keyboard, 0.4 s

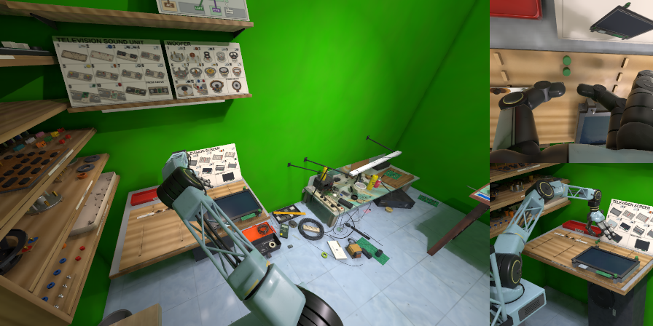R -354 765 843, 9 100 3, 91 -9 40, 19, tips 0 -22 158, 30 119 162, 0 20 160, -30 125 157. Base. Camera 840, 0 54 84, 100 0 0

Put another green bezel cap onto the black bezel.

> a6 f8 w2 index 0 1 -2
